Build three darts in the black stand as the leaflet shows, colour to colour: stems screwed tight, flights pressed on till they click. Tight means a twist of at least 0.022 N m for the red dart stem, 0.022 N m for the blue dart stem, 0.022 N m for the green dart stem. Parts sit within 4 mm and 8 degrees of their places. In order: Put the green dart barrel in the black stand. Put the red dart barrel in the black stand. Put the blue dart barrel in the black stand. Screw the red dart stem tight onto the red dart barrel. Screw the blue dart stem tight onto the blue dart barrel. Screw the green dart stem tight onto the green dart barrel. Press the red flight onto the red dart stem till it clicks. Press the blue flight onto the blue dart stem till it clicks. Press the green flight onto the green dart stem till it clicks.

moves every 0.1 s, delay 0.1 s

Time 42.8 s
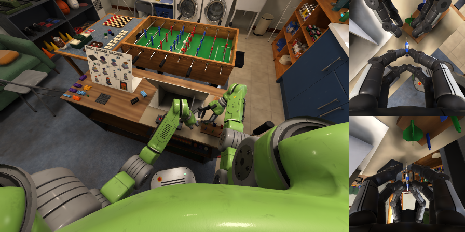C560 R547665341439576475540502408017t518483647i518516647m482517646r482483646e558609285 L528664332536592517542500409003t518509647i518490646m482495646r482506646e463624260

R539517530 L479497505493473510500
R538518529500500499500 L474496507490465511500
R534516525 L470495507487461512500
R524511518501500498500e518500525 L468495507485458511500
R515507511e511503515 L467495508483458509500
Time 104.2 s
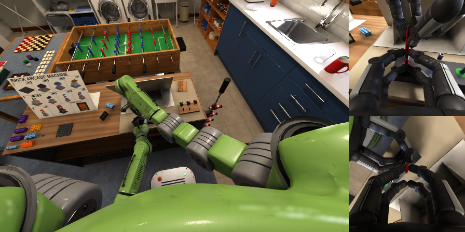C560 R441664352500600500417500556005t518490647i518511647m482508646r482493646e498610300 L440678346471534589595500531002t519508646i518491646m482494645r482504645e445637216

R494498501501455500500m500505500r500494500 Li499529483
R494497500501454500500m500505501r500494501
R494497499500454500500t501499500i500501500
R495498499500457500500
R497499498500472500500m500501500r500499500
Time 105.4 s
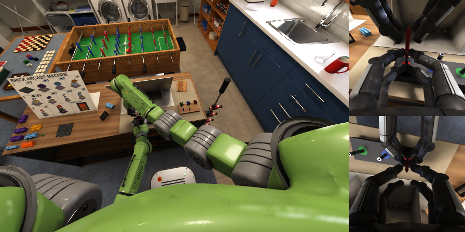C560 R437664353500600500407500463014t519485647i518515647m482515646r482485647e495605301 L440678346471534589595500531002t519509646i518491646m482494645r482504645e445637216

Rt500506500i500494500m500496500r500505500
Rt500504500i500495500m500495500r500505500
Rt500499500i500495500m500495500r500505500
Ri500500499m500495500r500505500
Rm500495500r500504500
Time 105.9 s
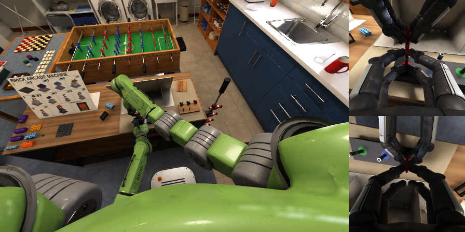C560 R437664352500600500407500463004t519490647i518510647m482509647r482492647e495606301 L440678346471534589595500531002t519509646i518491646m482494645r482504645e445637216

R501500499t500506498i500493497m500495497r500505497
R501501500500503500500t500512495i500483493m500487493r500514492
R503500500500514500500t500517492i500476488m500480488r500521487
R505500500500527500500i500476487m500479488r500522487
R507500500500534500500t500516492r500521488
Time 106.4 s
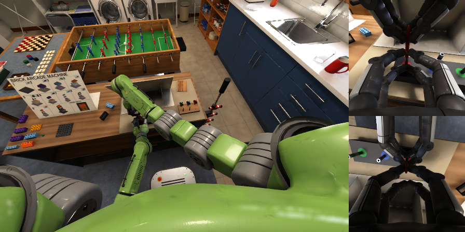C560 R437664353500600500405500470001t519491646i518508646m482506645r482495645e495606301 L440678346471534589595500531002t519509646i518491646m482494645r482504645e445637216

R507500500500536500500i500477488
R507500499500536500500t500515493i500479489m500482490r500518490
R507500498500535500500t500516492i500477488m500480489r500521488
R506501497500535500500
R505501497500533500500
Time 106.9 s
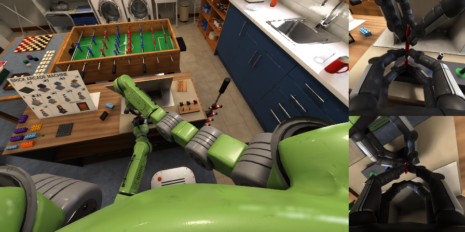C560 R440664353500600500405500531000t518491646i518508646m482506645r482495645e497609300 L440678346471534589595500531002t519509646i518491646m482494645r482504645e445637216

R504500498500521500500
R503500499500509500500
hold
hold
Rt501512494i500483492m500485492r500516492 Lt500487494i500523487m500520489r500480488
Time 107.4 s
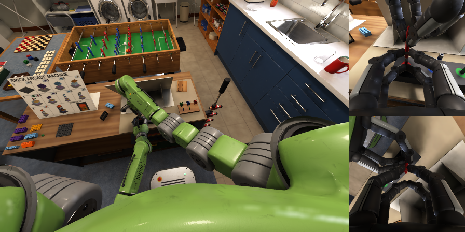C560 R441664352500600500420500560000t518491646i518507646m482506645r482495645e498610300 L440678346471534589595500531002t519508645i518491646m482494645r482504645e445637216

R501499499t500504499i500494498m500495498r500506498 L501499498t500496498i500508497m500507497r500493497
R501496499t500499500i500501500m500501500r500499500 L502498495t500501500i500499500m500499500r500501500
R501493500501499500500t500499500i500501500m500501500r500499500 L504497492t500501500i500499500m500499500r500501500
R502487501501497500500t500499499i500502499m500501499r500498499 L511494488500502500500t500501500i500498500m500499500r500501500
R504482502500493500500t500498499i500502499m500502499r500498499 L519493486500504500500t500502500i500498500m500498500r500502500
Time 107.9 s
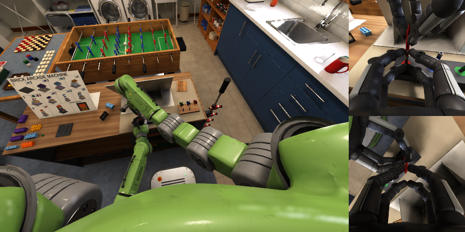C560 R442663352500600500420500560004t518489647i518509646m482508646r482493646e498610299 L440677344471534589595500531005t519510646i518489647m482492646r482506646e445637215

R510483508500484500500t500495500i500506500m500506500r500493500 L529494489500506500500t500507500i500493500m500492500r500510500
R516489515500474500500t500494500i500507501m500508501r500492501 L535495496501508500500m500492500r500511500
R522497521500464500500t500496500r500492501 L531497501501508500500i500495500
R527502524500457500500m500504501 L523498502500506500500t500502501m500496501
R529504521500453500500 L513499501
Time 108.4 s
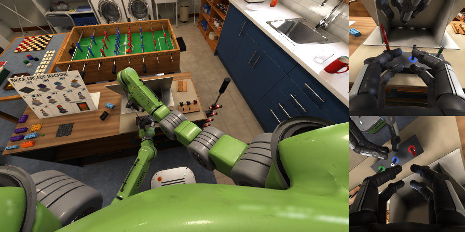C560 R447657358500600500404499528016t518483646i518516646m482514646r482486646e500608303 L454675341480534592598500521018t519517646i518483647m482484646r482515646e440636213

R530505516500452500500 Lr500501501
R531504509501452500500m500501500
R532504503501452500500 Lr500501500
R533505499501452499500
R533505498500452499500
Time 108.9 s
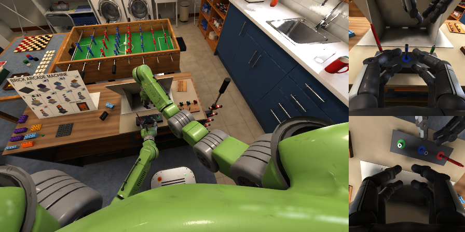C560 R462660365499600500415499447018t518483646i518517647m482516646r482483646e509611304 L457675341483534592598500519019t519518647i518482647m482482647r482518647e439636214

R532505498500452499500
R532505498500452500500
R532506497500452500500
R533505497500452500500
R533505497500452499500
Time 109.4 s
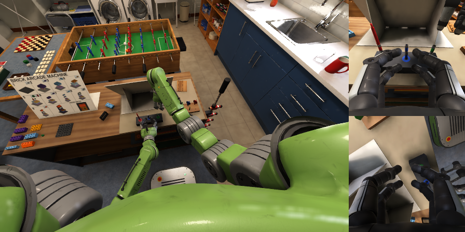C560 R479663364499600500484500401018t518483646i518517647m482517646r482483646e519615300 L456675341483534592598500518019t519518647i518482647m482482647r482518646e439636214

R532505497501452499500
R532505497501452499500
R533505498500452500500
R533505498500452499500
R532505499500452499500
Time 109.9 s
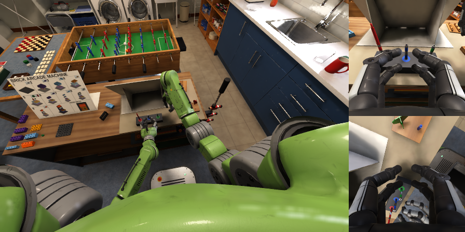C560 R495666363499600500564501423018t518483646i518517647m482517646r482483646e528617294 L456675341483534592598500518019t519518647i518482647m482482647r482518646e439636214

R531505501500452500500
R531505502500452500500
R531506504501453500500
R529507504501456499500
R524508503500463499500
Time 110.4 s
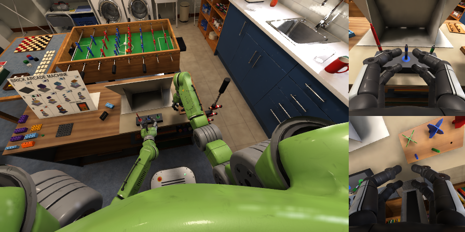C560 R511669364499600500600501497018t518483646i518517647m482517646r482483646e535616291 L456675341483534592598500519019t519518647i518482647m482482647r482518646e439636214

R517509502500472500500
R510508501500484500500
R504506500
R501503500
R500501499501499500500
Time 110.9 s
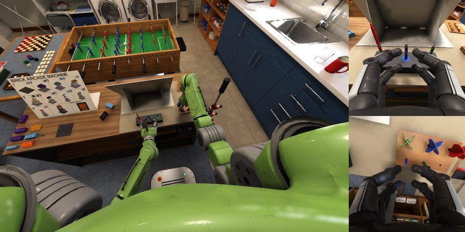C560 R519673366499600500592501538018t518483646i518517647m482517646r482483646e537616291 L456675341483534592598500519019t519518647i518482647m482482647r482518646e439636214

R500500499
R500500499500500500500
hold
hold
hold
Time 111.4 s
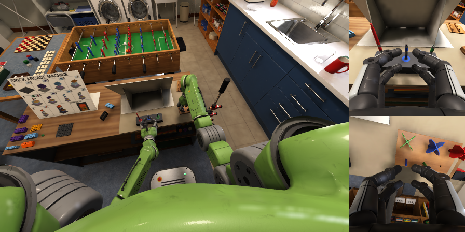C560 R519673366499600500592500539018t518483646i518517647m482517646r482483646e537616291 L456675341483534592598500519019t519518647i518482647m482482647r482518646e439636214

hold
R500499498
hold
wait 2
R499504500
R499510500
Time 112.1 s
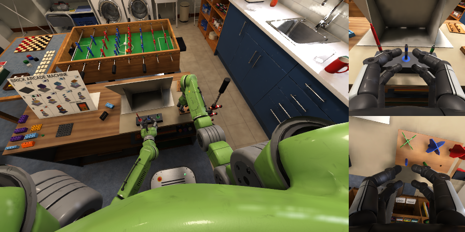C560 R519674366499600500592500539018t518483646i518517647m482517646r482483646e537616291 L456675341483534592598500519019t519518647i518482647m482482647r482518646e439636214

R499515499
R499515499
R500511500
R500506500
hold
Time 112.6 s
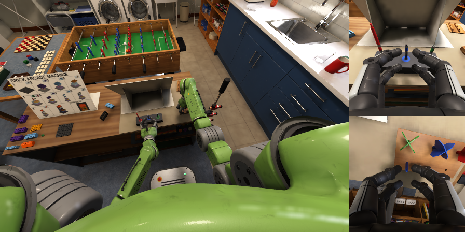C560 R518680366500600500592500539018t518483646i518517647m482517646r482483646e537618291 L456675341483534592598500519019t519518647i518482647m482482647r482518646e439636214

hold
hold
Rt501502500i500497500m500498500r500502500
R500500499500500499500t501504500i500495500m500496500r500504500
Ri500495500
Rt500504501i500495500m500496501r500504501
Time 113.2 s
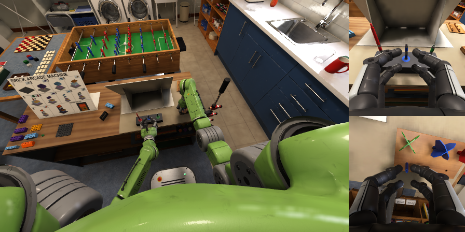C560 R518681366500600500592500539012t519486646i518514647m482514646r482485646e537619291 L456675341483534592598500519019t519518647i518482647m482482647r482518646e439636214

Rt500504501i500495500m500496501r500504501
Rt500504500i500495500m500495500r500505500
Rt500506500i500495500m500494500r500506500
Rt500501500i500499500m500494500r500506500
R500499499t500502499i500496498m500497499r500503499
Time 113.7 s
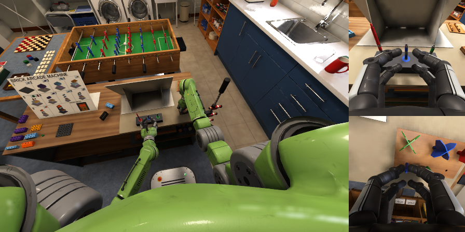C560 R518681366500600500592500539003t519490647i518509648m482508647r482492647e537619291 L456675341483534592598500519019t519518647i518482647m482482647r482518646e439636214

R501497499t500505497i500490495m500494496r500506496
R501494499m500494496r500506496
R500488499t500507498i500490497m500493497r500507497
R500484499t500507498
R500482500
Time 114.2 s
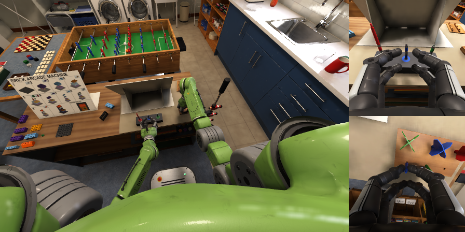C560 R518678366500600500592500539002t519490647i518508647m482506646r482494646e537618291 L456675341483534592598500519019t519518647i518482647m482482647r482518646e439636214

R500485500t500507497i500490496
R500491499
hold
R500499499
hold
R499499499500499500500
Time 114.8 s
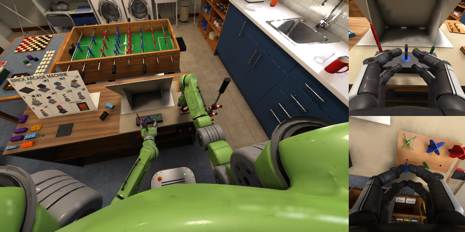C560 R518673366500600500592500539002t519491647i518508648m482506646r482494646e537616291 L456675341483534592598500519019t519518647i518482647m482482647r482518646e439636214

R495498498500497500500
R487496495500495500500
R475492492500491500500
R464488488500486500500
R455485485500481500500
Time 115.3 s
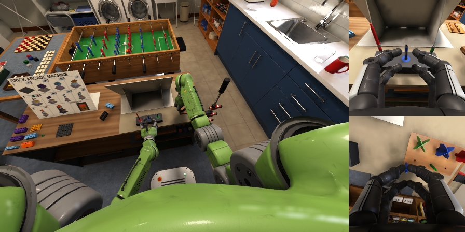C560 R511671364500600500588500548002t519491647i518508648m482506646r482494646e535615291 L456675341483534592598500519019t519518647i518482647m482482647r482518646e438636214

R450483483500477500500
R448481482500476500500
R448481483500476500500
R447483483500478500500
R447486484500482500500
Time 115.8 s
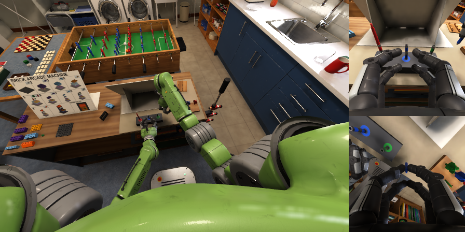C560 R485662356502600501562499578002t519491647i518508648m482506646r482494646e525610290 L456675341483534592598500519019t519518647i518482647m482482647r482518646e439636214

R449489486500486501500
R452493488500489501500
R461499490500492501500
R472503492500495501500
R485505495
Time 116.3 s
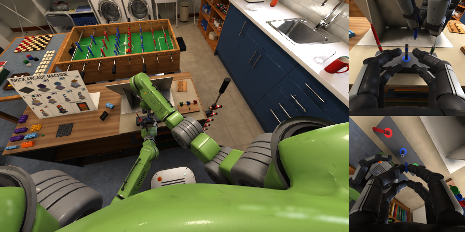C560 R461659349502600501544499590002t519491647i518508648m482506646r482494646e513605292 L457675341483534592598500519019t519518647i518482647m482482647r482518646e439636214

R495505498
hold
R501501499
hold
hold
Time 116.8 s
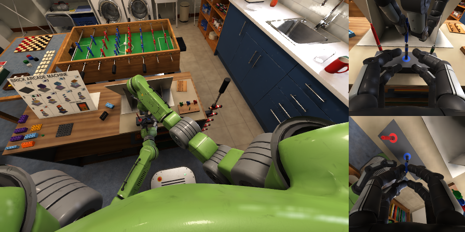C560 R458661349501600501543499590002t519491647i518508648m482506646r482494646e510605292 L456675341483534592598500519019t519518647i518482647m482482647r482518646e439636214

R501499500
hold
R501499500500499500500
R501500499
L500500502
R501501500 L499502506
R501502501 L498504511
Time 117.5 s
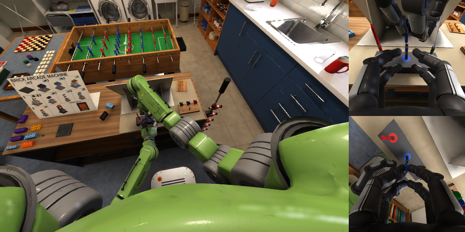C560 R458661349501600501542499591002t519491647i518508648m482506646r482494646e510605293 L456675341483534592598500519019t519518647i518482647m482482647r482518646e439636214

R502502501 L497506515
R502502500501500500500 L498505515501500501500
R502502500 L499503510
R501502499 L500501504
R501502499
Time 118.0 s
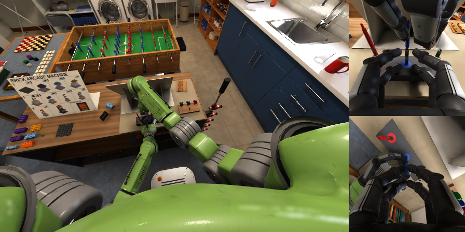C560 R458662349501600501542498591002t519491647i518508648m482506646r482494646e511606292 L455677348482533593598500519019t519518647i518482647m482482647r482518646e443638219

L500500500
hold
hold
hold
Lt500494500i500505500m500506500r500496500
hold
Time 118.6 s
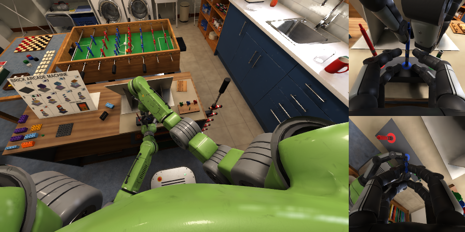C560 R459663350501600502542498591001t519491647i518508648m482506646r482494646e511606292 L455678349482534593598500519019t519518647i518482647m482482647r482518646e443638219

Lt500494500i500505500m500506500r500496500
Lt500494500i500505500m500506500r500496501
Lt500494500i500505500m500506500r500496500
Lt500500499i500505500m500506500r500495500
Li500501499m500505499r500494499
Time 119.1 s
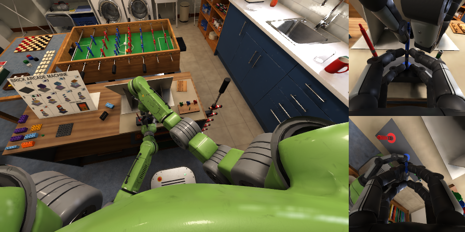C560 R458663350501600502542498591001t519491647i518508648m482506646r482494646e511606292 L455678349482534593598500519005t519510648i518489647m482491647r482513647e443638219

Lr500495500
Li500500499r500495500
L501499499i500502499m500502499r500499499
Lt500495498i500508497m500507497r500494497
hold
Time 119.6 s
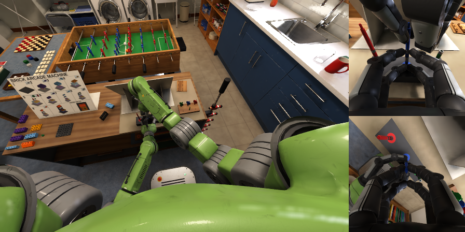C560 R459663350501600502542498591001t519491647i518508648m482506646r482494646e511606292 L455678349482534593598500519007t519512646i518489647m482494647r482508647e443638219

Lm500507497
R499500498500514500500t500508496i500486493m500490495r500510495
R497500495499538501500i500485493
R495500493499556501500t500509496m500489495
R493500493500562501500
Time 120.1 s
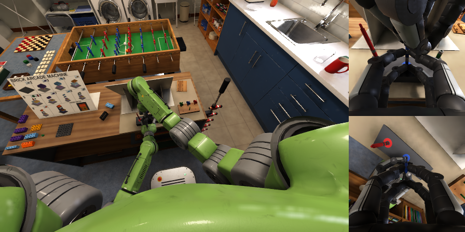C560 R458663348501600500570499571001t519491647i518508647m482506646r482494646e510607292 L455678349482534593598500519004t519510646i518490646m482495646r482508646e443638219

R492500494500563501500
R491500497500563500500
R491500499500563500500
R491500502500563500500
R491500504500563501500
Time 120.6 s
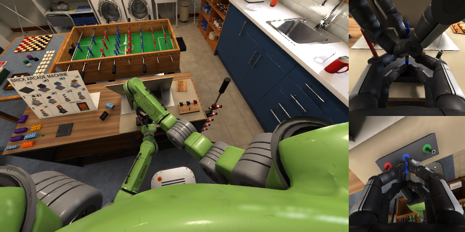C560 R453663347500600500595500468001t519491647i518508647m482506646r482494646e507611293 L455678349482534593598500519004t519510646i518490646m482495646r482508646e443638219

R493500505500563500500
R495500507500563500500
R497500508500563500500
R499500509501563500500
R501500510501563500500
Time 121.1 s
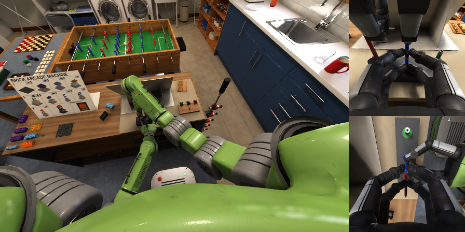C560 R450663351501600499513499401001t519491647i518508647m482506646r482494646e504611297 L455678349482534593598500519004t519510646i518490646m482495646r482508646e443638219

R503500509501563501500
R506500508500563501500
R508500507500563500500
R509500506500563500500
R510500504501563500500
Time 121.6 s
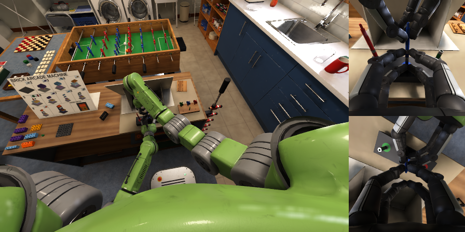C560 R452663355501600500416500445001t519491647i518508647m482506646r482494646e504612300 L455678349482534593598500519004t519510646i518490646m482495646r482508646e443638219

R511500501500563500500
R511500499500563500500
R511500497500563500500
R510500495501563500500
R509500493501563500500
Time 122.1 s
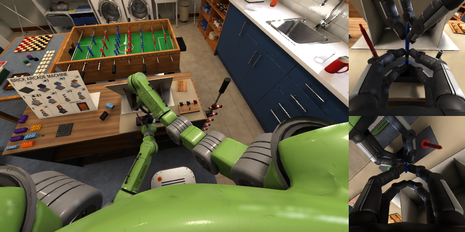C560 R456663356500600500414500551001t519491647i518508647m482506646r482494646e506616299 L455678349482534593598500519004t519510646i518490646m482495646r482508646e443638219

R507500493500550500500t500505498i500493497m500495498r500505498
R504500495500527500500t500501500i500499500m500499500r500501500
R501500499500505500500t500499500i500501500m500501500r500499500
R499500501500490500500t500498500i500502500m500502500r500498500
R498500503500474500500t500498499m500502499r500498499
